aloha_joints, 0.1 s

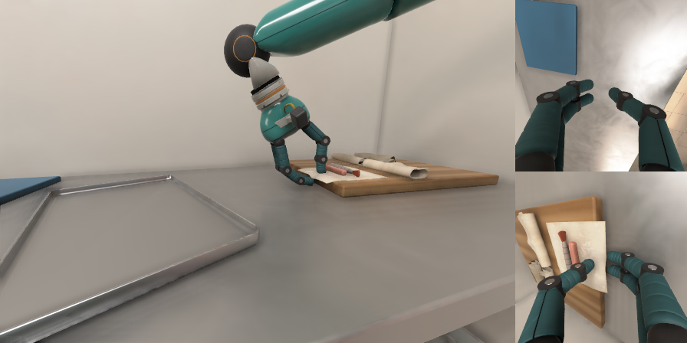R joints 127 57 -102 99 93 -100 -21, 512 -245 875, -4 -53 -85, 6 85 -53, 18, tips 0 -18 146, 12 17 146, -12 17 147. L joints 121 107 -78 120 104 -88 44, 442 367 982, 17 1 -99, -98 -6 -17, 21, tips 0 20 145, 12 -19 146, -12 -19 146. Torso joints 380. Base. Head -18 12. Camera 183 -29 957, 93 -30 -21, -31 -95 0
[2.117, 1.870, -1.368, 2.087, 1.814, -1.534, 0.768, 0.17, 0.000, 0.020, 0.145, 0.012, -0.019, 0.146, -0.012, -0.019, 0.146, 2.220, 0.990, -1.787, 1.728, 1.625, -1.740, -0.365, 0.14, 0.000, -0.018, 0.146, 0.012, 0.017, 0.146, -0.012, 0.017, 0.147, 0.380, 0.000, 0.000, 0.000, -0.313, 0.209]

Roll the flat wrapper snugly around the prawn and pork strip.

[2.118, 1.870, -1.367, 2.087, 1.814, -1.534, 0.769, 0.17, 0.000, 0.020, 0.145, 0.012, -0.019, 0.147, -0.012, -0.019, 0.146, 2.218, 0.996, -1.788, 1.733, 1.622, -1.738, -0.365, 0.14, 0.000, -0.019, 0.146, 0.012, 0.017, 0.147, -0.012, 0.017, 0.147, 0.380, 0.000, 0.000, 0.000, -0.312, 0.209]
